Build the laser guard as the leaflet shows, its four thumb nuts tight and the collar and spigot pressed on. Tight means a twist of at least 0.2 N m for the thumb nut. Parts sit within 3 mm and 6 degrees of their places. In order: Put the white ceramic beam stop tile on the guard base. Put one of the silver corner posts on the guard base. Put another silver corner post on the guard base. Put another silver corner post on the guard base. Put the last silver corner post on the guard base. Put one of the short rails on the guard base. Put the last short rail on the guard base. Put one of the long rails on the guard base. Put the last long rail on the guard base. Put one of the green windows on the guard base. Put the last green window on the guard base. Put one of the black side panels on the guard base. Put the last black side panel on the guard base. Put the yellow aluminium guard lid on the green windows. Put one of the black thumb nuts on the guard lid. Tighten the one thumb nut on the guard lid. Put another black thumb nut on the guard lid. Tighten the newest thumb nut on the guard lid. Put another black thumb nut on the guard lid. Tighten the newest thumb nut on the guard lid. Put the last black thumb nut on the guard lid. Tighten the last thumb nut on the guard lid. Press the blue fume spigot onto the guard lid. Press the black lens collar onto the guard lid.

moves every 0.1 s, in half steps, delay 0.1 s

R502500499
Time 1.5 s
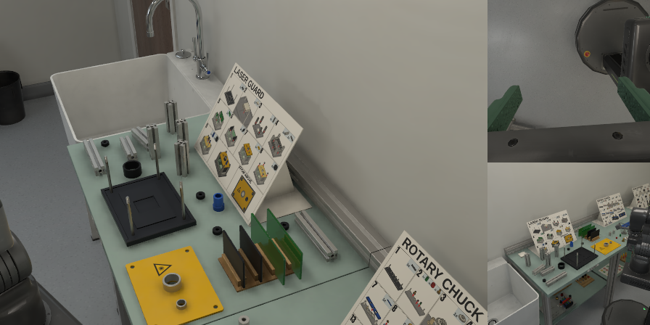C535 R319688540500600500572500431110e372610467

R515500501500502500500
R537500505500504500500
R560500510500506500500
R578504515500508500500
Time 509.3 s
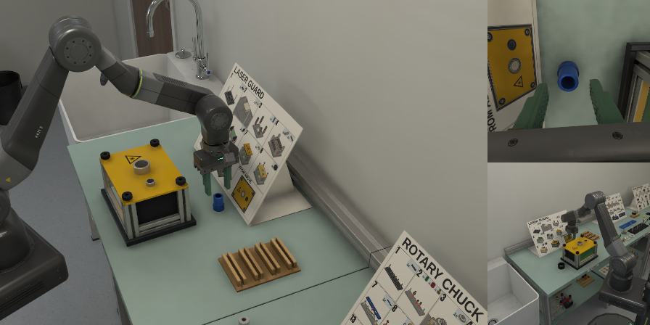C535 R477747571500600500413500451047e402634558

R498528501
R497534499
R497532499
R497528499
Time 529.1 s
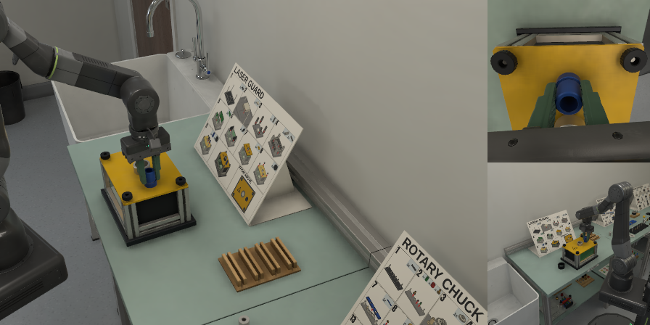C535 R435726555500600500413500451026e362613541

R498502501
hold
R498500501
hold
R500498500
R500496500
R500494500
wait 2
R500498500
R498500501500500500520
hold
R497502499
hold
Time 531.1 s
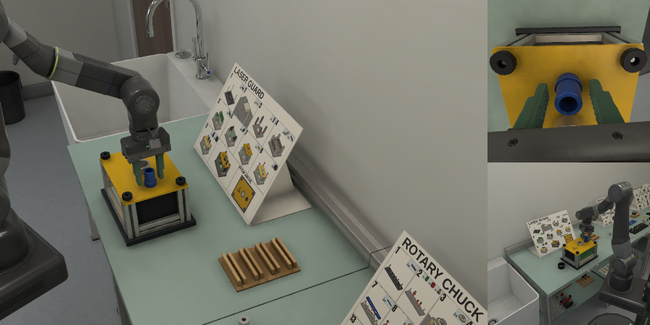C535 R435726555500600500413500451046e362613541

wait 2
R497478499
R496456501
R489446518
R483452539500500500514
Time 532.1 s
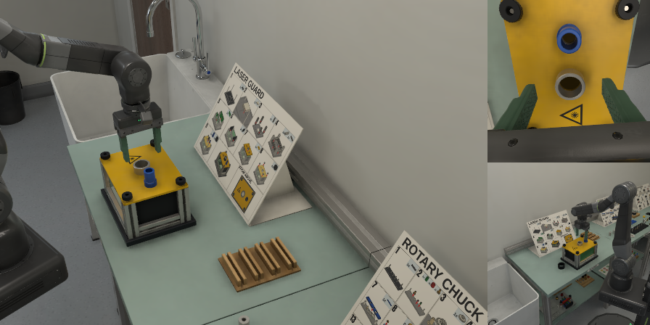C535 R429715569500600500413500451074e354611540

R466504576
R470506577
R473510578
R471514579
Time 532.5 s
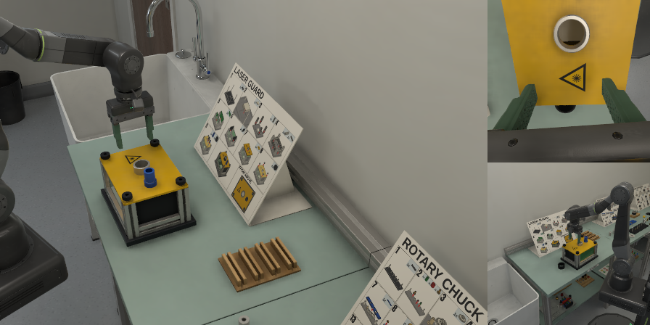C535 R422716586500600500413500451074e354612544

R469514579
R468510577
R468512577
R471518574
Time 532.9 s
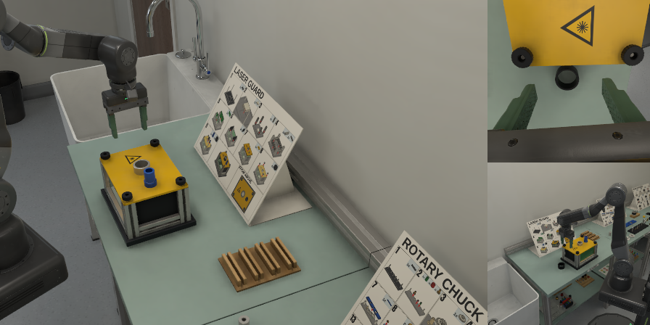C535 R415719603500600500413500451074e355613551

R480540557
R490562533
R495576512
R498582501
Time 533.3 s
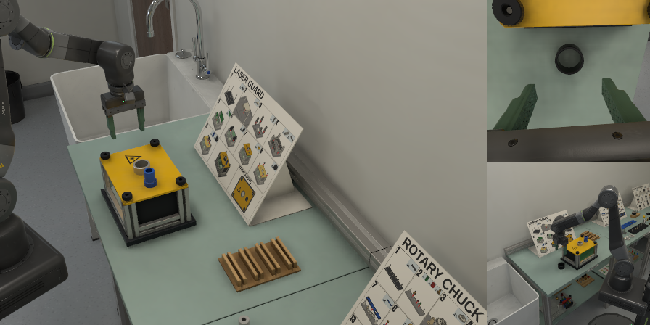C535 R412730614500600500413500451074e358616560

R499580498
R500574500
R500556500
R497536499
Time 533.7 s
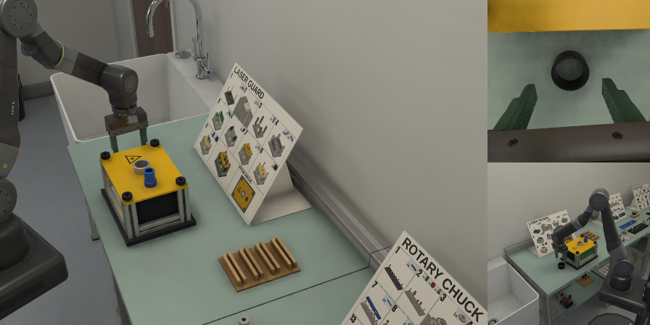C535 R412747614500600500413500451074e364620570

R497516499
hold
hold
hold
hold
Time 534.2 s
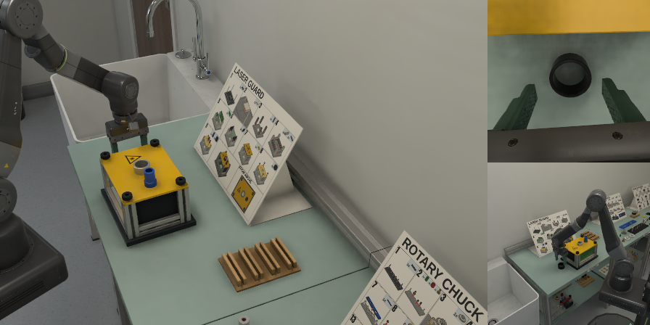C535 R412750614500600500413500451074e366622573

hold
R501498496
hold
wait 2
R497508497
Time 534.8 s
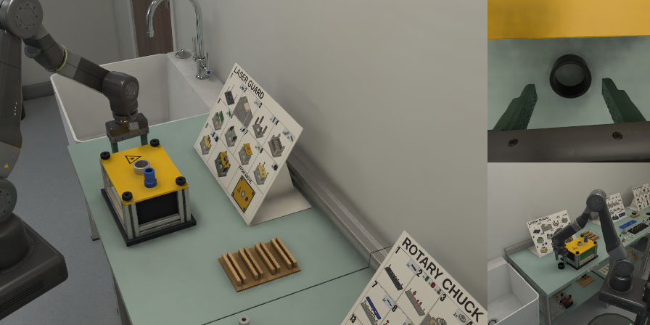C535 R412750614500600500413500451074e366622573

R497518497
R499526496
R501532496
R498532494
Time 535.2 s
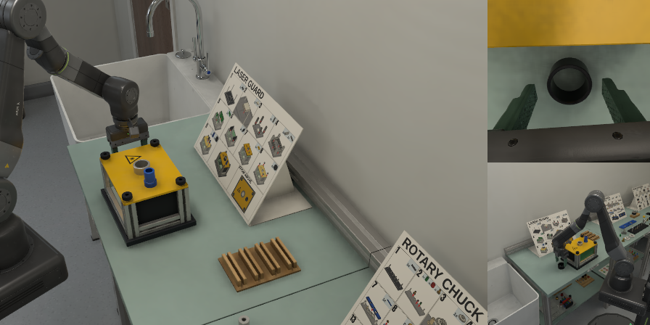C535 R412754614500600500413500451074e368623575

R497528497
R497520497
R497512497
hold
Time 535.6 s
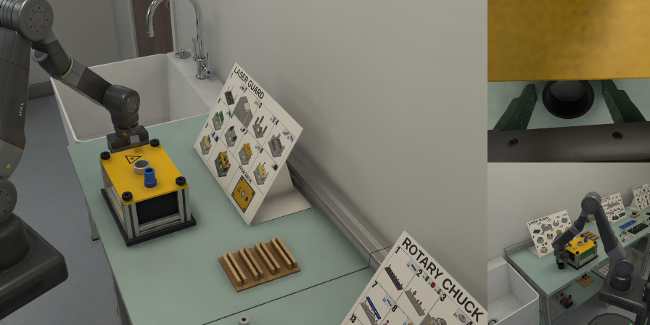C535 R412760613500600500413500451074e370626579

R499500498
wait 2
R499500498500500500460
R499500498500500500460
R499498498500500500460
R497498499
R497498499502500499460
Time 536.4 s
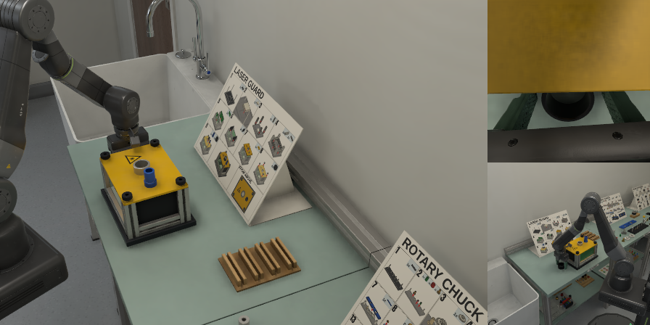C535 R412761613500600500413500451074e371626579

R499500498500500500490
R499500498500500500490
R500500500500500500490
hold
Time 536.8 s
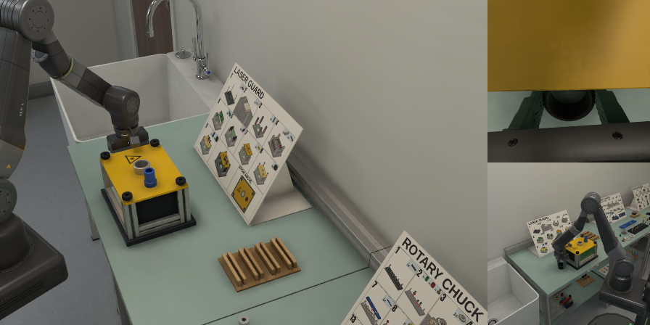C535 R411760613500600500413500451053e370626579

hold
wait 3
R497478499
R497456499
R497434499
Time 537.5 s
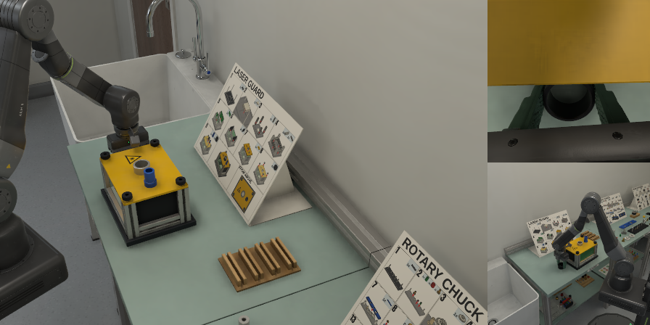C535 R411759613500600500413500451053e370625578

R499420498
R500412500
R501410502
R499410498
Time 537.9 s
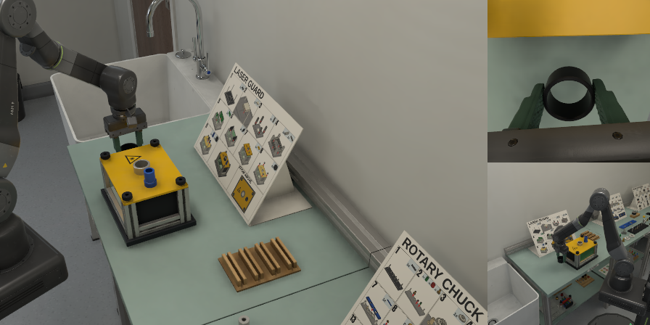C535 R411743613500600500413500451053e363619568

R503412489
R510420465
R517432442
R525448429
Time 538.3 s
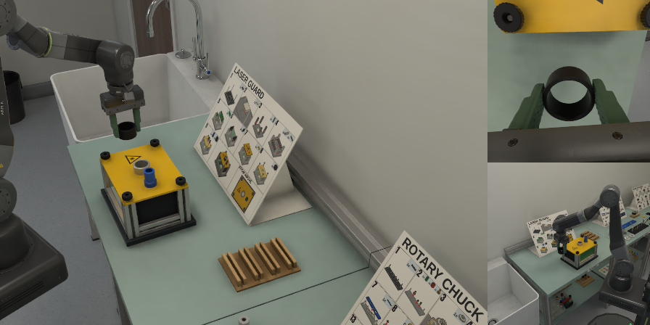C535 R412726612500600500413500451053e357614557

R532462424
R534480422
R531494421
R533502418
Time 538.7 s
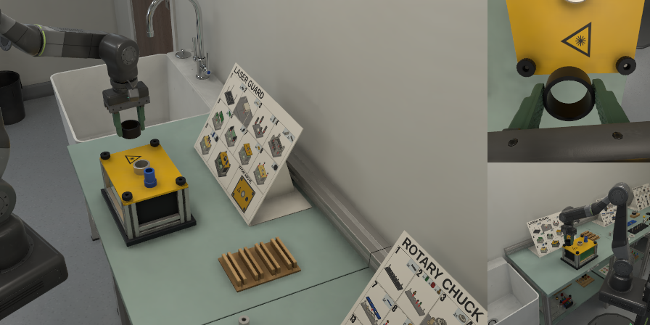C535 R418716597500600501413500451053e354612547

R533504418
R530504423
R524506431
R514512451
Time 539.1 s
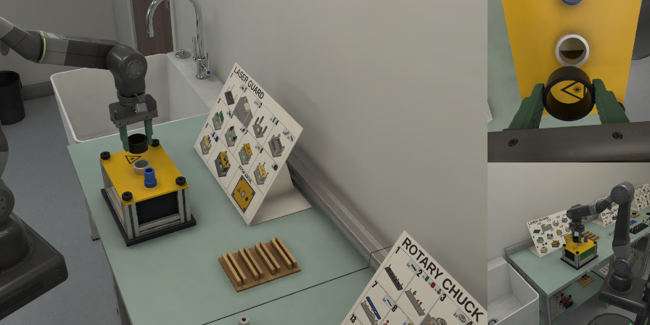C535 R426716577499600501413500451053e354611542

R506518473
R501514489
hold
hold
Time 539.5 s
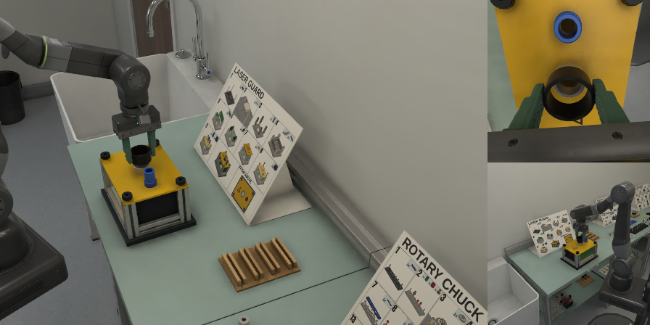C535 R428719570500600500413500451053e355612541

hold
hold
hold
R499500503
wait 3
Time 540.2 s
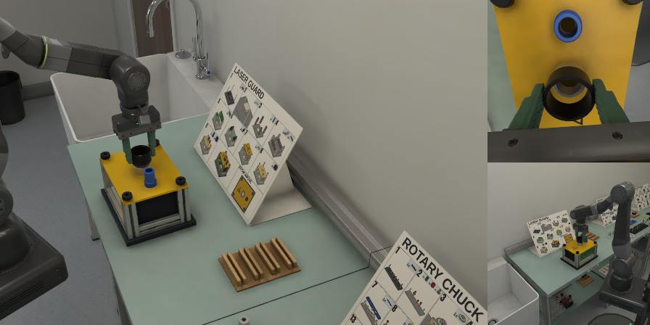C535 R428719570500600500413500451053e356612542

R499502498
R497504499
R498508501
R498510501
R498508501
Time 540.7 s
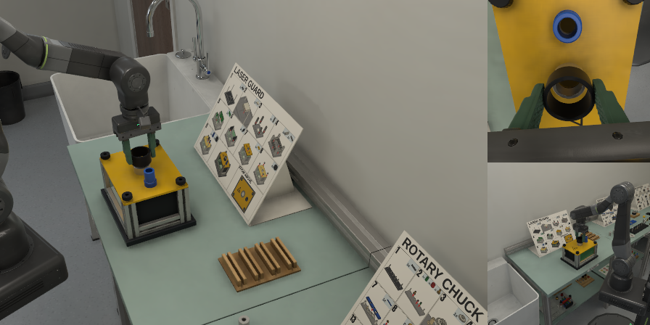C535 R428721570500600500413500451053e356612542

R497504499
hold
hold
hold
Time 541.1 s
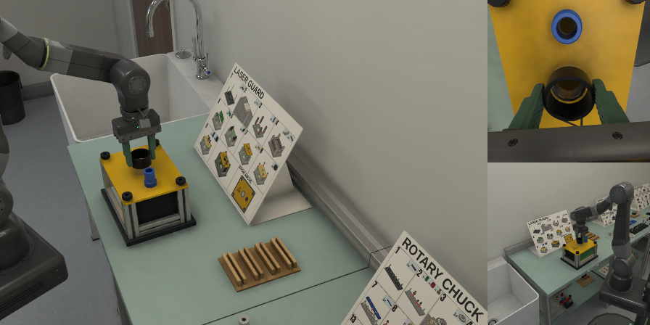C535 R428722570500600500413500451053e357612542

R500500500
R500504500
R498506501
R498506501
R497508499
R497512499
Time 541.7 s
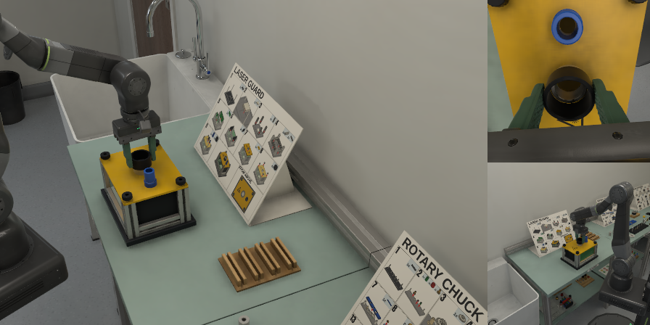C535 R428723570500600500413500451053e357612543

R497514499
R498512501
R498512501
R498512501
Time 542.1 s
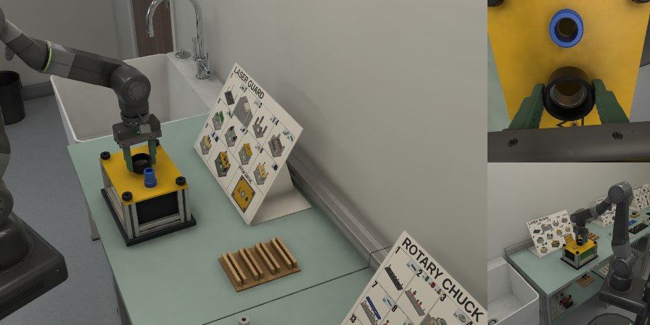C535 R428726570500600500413500451053e359612544

R498512501
R498510501
R498512501
R498516501
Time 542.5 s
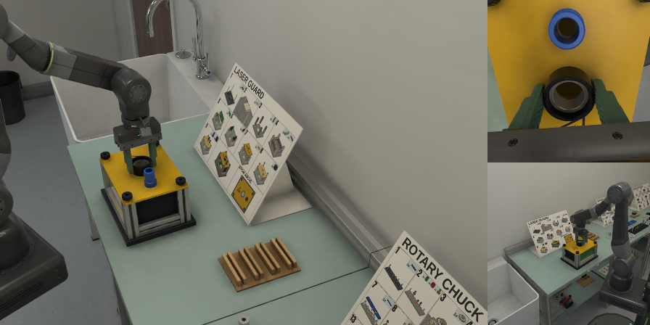C535 R428728570500600500413500451053e360613545

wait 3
R498514501
R498512501
R498508501
R498506501
R498504501
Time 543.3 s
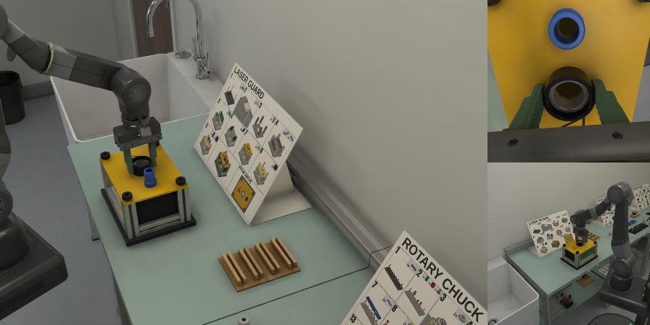C535 R428728570500600500413500451053e360613544

R500502500
R500500500
hold
R499498503
hold
hold
hold
hold
R498496501
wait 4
R498498501
R498502501500500500523
hold
hold
hold
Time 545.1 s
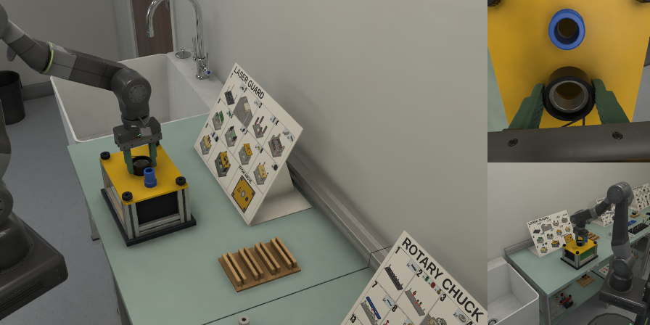C535 R428728570500600500413500451053e360613544

hold
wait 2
R499500498
hold
hold
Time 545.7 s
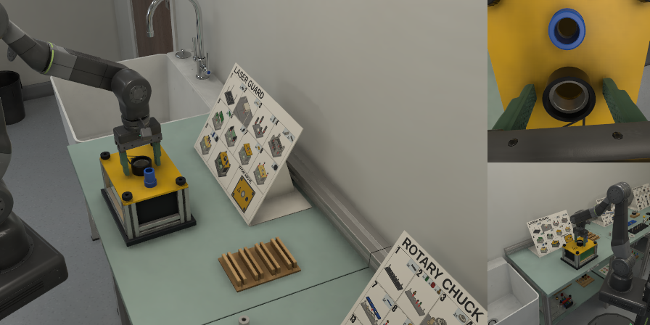C535 R428728570500600500413500451076e360613545

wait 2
R498478501
R499454503
R498428501
R496414499500500500514
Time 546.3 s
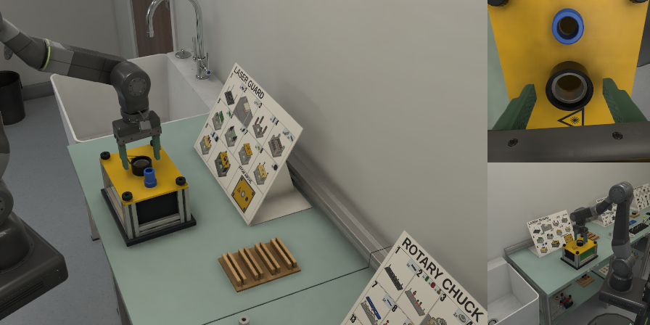C535 R428722571500600500413500451076e357612543

R487408492
R479410486500500500527
R474420483
R472432486500500500519
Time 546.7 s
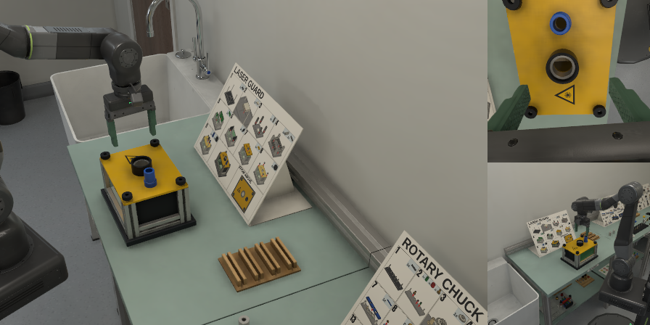C535 R426704569500600500413500451090e347610536

R475450489
R483468493
R492484496
hold
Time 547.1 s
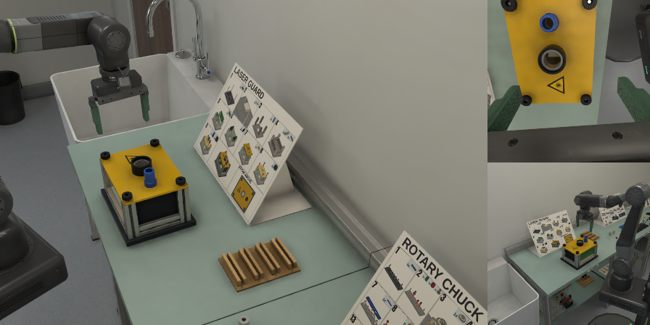C535 R421692566501600500413501451109e339610531

hold
hold
R498500501
hold
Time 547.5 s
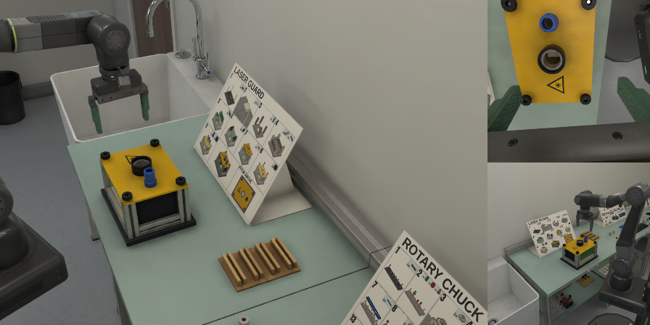C535 R421692566500600500413500451109e339610530

hold
hold
hold
hold
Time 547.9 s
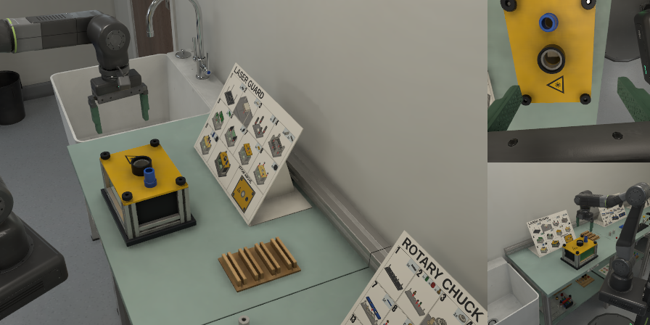C535 R420692566500600500413500451109e339610530

hold
hold
hold
hold
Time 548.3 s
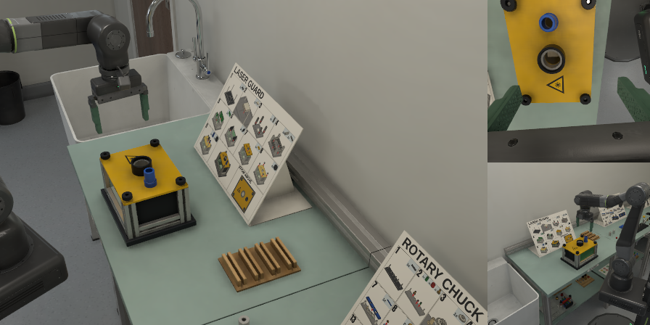C535 R420692566500600500413500451109e339610530

done
